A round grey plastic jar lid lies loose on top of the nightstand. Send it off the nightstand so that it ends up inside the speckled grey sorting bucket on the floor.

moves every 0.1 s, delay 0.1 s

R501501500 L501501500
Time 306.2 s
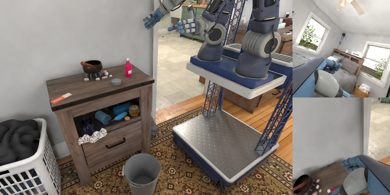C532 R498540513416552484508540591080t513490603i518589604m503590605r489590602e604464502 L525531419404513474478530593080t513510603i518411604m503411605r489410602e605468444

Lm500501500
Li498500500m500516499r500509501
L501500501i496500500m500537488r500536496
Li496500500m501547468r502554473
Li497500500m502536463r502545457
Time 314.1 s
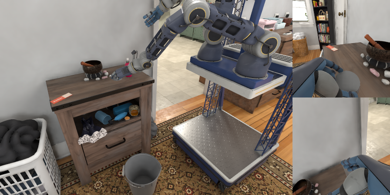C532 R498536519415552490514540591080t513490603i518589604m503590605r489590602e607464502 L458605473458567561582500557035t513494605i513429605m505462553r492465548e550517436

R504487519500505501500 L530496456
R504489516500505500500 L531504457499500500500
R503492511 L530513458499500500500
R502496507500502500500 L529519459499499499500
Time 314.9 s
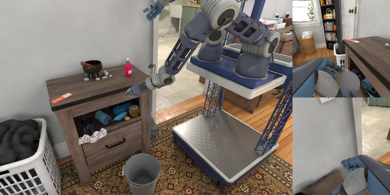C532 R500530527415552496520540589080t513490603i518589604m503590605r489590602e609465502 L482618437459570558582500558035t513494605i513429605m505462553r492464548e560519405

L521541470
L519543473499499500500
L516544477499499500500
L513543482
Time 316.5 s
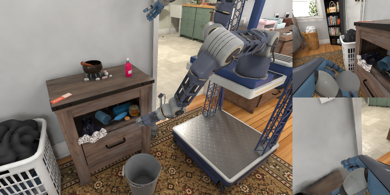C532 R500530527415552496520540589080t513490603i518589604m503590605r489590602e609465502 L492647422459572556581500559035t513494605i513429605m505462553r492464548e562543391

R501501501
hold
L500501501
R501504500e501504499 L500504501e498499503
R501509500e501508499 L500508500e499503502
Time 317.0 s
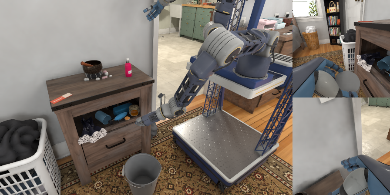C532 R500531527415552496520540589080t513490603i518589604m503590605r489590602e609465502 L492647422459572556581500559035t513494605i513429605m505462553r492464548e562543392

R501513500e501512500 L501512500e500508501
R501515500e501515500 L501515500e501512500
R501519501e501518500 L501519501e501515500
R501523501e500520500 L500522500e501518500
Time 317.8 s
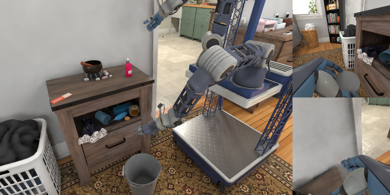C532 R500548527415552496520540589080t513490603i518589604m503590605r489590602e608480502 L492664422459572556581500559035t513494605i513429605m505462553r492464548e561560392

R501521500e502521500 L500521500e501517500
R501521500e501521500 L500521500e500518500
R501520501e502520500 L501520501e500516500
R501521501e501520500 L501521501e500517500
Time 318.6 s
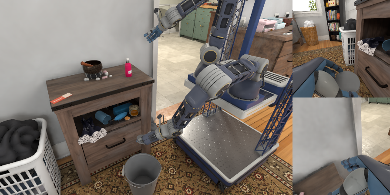C532 R500565527415552496520540589080t513490603i518589604m503590605r489590602e609498502 L492682422459572556581500559035t513494605i513429605m505462553r492464548e561578392

R500520501e501520500 L501520500e500516500
R500520501e501521500 L500519500e501516500
R501522500e501521501 L500521500e500518500
R501522500e501521501 L500521500e500518500
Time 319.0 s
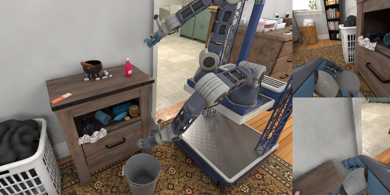C532 R500574527415552496520540589080t513490603i518589604m503590605r489590602e609507502 L492690422459572556581500559035t513494605i513429605m505462553r492464548e561586392

R501522500e501521500 L500522501e500519500
R501521501e501521500 L500521500e501518500
R501520501e502521500 L501520500e501516500
R500521500e501521500 L501520500e500516500
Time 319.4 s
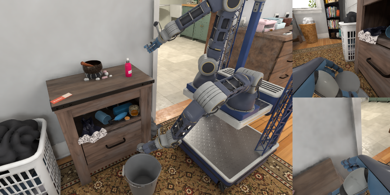C532 R500583527415552496520540589080t513490603i518589604m503590605r489590602e609516502 L492699422459572556581500559035t513494605i513429605m505462553r492464548e561595392

R500522500e500521500 L500521500e500518500
R501523500e500521500 L500522500e500518500
R501522500e501521500 L500521500e500518500
R501521500e502521500 L501520500e501517500
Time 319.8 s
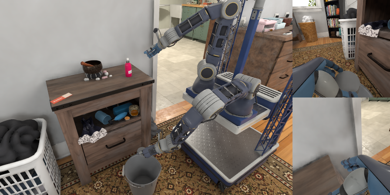C532 R500592527415552496520540589080t513490603i518589604m503590605r489590602e608525502 L492709422459572556581500559035t513494605i513429605m505462553r492464548e561604392

R500521501e501521500 L500520500e501517500
R500521501e501521500 L500521500e500518500
R501522500e501521500 L500522501e500518500
R501521500e502521500 L501521501e500517500
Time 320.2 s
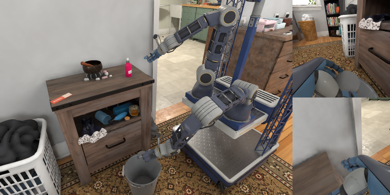C532 R500601527415552496520540589080t513490603i518589604m503590605r489590602e609534502 L492718422459572556581500559035t513494605i513429605m505462553r492464548e561613392

R501522500e501521500 L500521500e500517500
R501520501e502521500 L500520500e501516500
R501518501e503521500 L500517500e501514500
R500514500e504519500 L500513500e501510500
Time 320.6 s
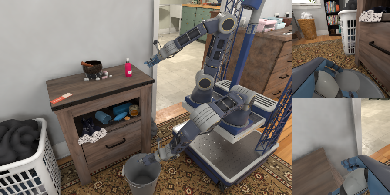C532 R500609527415552496520540589080t513490603i518589604m503590605r489590602e609543502 L492726422459572556581500559035t513494605i513429605m505462553r492464548e561622392

R500510500e502513500 L501509500
R501506500e501506500 L501505500
hold
hold
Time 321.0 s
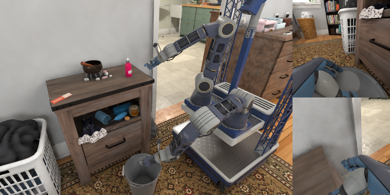C532 R500611527415552496520540589080t513490603i518589604m503590605r489590602e610546502 L492728422459572556581500559035t513494605i513429605m505462553r492464548e562624392

hold
L499510500498501497500
L498521500497502493500
L497533500495503488500
R500501501 L497541499493504484500
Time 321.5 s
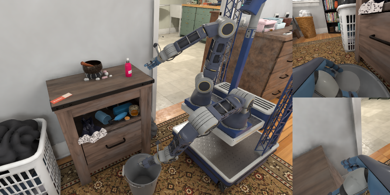C532 R500612527415552496520540589080t513490603i518589604m503590605r489590602e609546502 L491734422465576555582496558035t513494605i513429605m505462553r492464548e558627396

L497545500493504483500
L497545500493503483500
L497545500492503483500
L497545500492504483500
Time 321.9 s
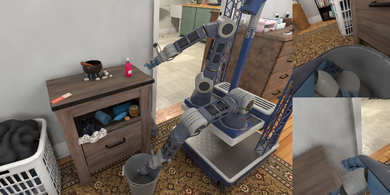C532 R500612527415552496520540589080t513490603i518589604m503590605r489590602e609546502 L491754421489587547582481554035t513494605i513429605m505462553r492464548e550638408

L497545500492504483500
L497545500492504483500
L497545501493503485500
L497544500494503487500
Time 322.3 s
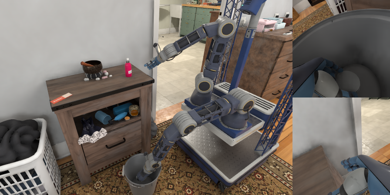C532 R500612527415552496520540589080t513490603i518589604m503590605r489590602e609546502 L490773421514592537579467552035t513494605i513429605m505462553r492464548e548657422

L498538500496502492500
L499531500
L499521500499500500500
L499513499
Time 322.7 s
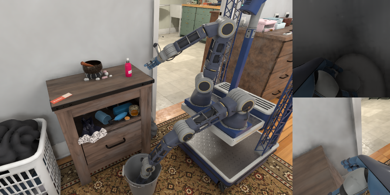C532 R500612527415552496520540589080t513490603i518589604m503590605r489590602e609546502 L491788421525591532576461552035t513494605i513429605m505462553r492464548e554677428

L498506499
L499503499
hold
hold
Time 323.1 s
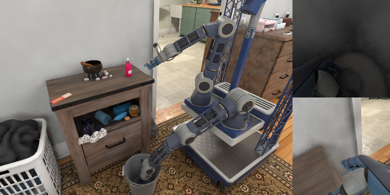C532 R500612527415552496520540589080t513490603i518589604m503590605r489590602e609546502 L490790421524592532576462552035t513494605i513429605m505462553r492464548e555680428

hold
hold
L498501499
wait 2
R501501500
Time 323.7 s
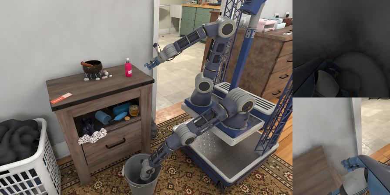C532 R500612527415552496520540589080t513490603i518589604m503590605r489590602e609546502 L490790421524592532576462552035t513494605i513429605m505462553r492464548e556681428

hold
Lt500489499i501512499
Lt500496500i500504500
Lt500501500i500499500
Lt500503500i500497500
Lt500505500i500495500
Lt500511500i500488500m500501504r500501503
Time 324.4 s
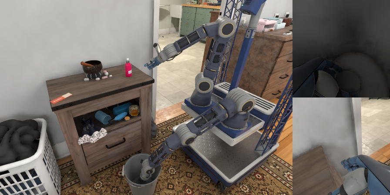C532 R500612527415552496520540589080t513490603i518589604m503590605r489590602e609546502 L490790421524592532576462552040t512497604i513426605m505462553r492464548e556681428

Lt500508500i500491500m500501506r500501504
Lt500504500m500501506r500501505
L499500500m500500505r500501505
L499494500
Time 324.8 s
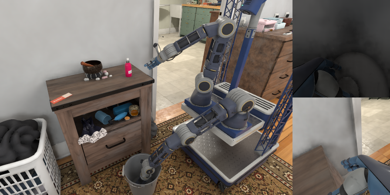C532 R500612527415552496520540589080t513490603i518589604m503590605r489590602e609546502 L490790421524592532576462552052t512505605i513417605m505464560r492466553e556680428

L499485500m500500502
L499471499r500500501
L500459500m500500501
L501451500
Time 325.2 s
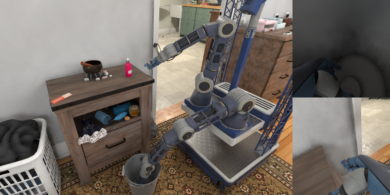C532 R500612527415552496520540589080t513490603i518589604m503590605r489590602e609546502 L490778421524592532576462552052t512505605i513417605m505464562r492466555e548662426

L503450501
L504450501
L504449501
L505449501
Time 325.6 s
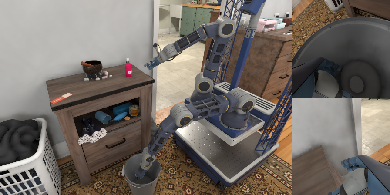C532 R500612527415552496520540589080t513490603i518589604m503590605r489590602e609546502 L491756421524592532576462552052t512505605i513417605m505463562r492466555e544636425

L506449501
L508450502
L510451502
L512453503
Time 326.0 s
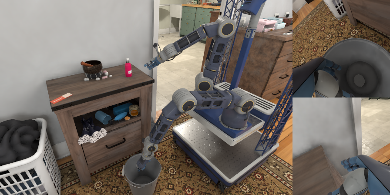C532 R500612527415552496520540589080t513490603i518589604m503590605r489590602e609546502 L495734421524592532576462552052t512505605i513417605m505463562r492466555e547614426

L513456503
L511467502
L508480501
L505492501
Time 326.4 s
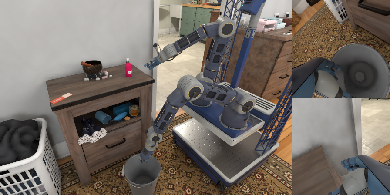C532 R500612527415552496520540589080t513490603i518589604m503590605r489590602e609546502 L499720422524592532576462552052t512505605i513417605m505463562r492466555e552600427

L502498501
hold
hold
hold
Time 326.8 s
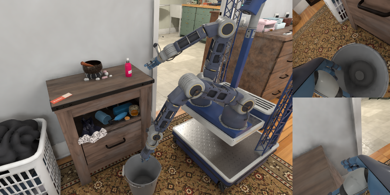C532 R500612527415552496520540589080t513490603i518589604m503590605r489590602e609546502 L500719422524592532576462552052t512505605i513417605m505463562r492466555e552599427

hold
L501500500
hold
hold
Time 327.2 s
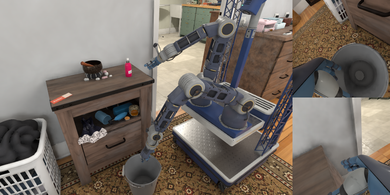C532 R500612527415552496520540589080t513490603i518589604m503590605r489590602e609546502 L500719422524592532576462552052t512505605i513417605m505463562r492466555e552599427

hold
hold
hold
hold
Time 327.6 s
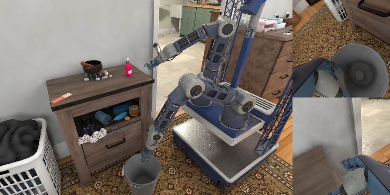C532 R500612527415552496520540589080t513490603i518589604m503590605r489590602e609546502 L500719422524592532576462552052t512505605i513417605m505463562r492466555e552599427

done
